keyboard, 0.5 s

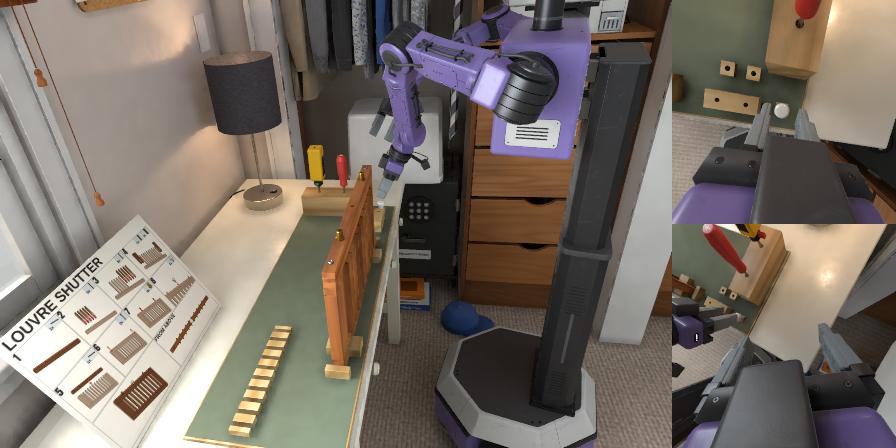R 108 544 1509, -50 81 -32, -43 9 90, 94. L 91 659 1314, -41 91 8, 20 0 98, 37. Base. Camera 746, -4 50 86, 100 9 0

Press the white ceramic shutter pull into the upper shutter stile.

L> a3 f16 s1
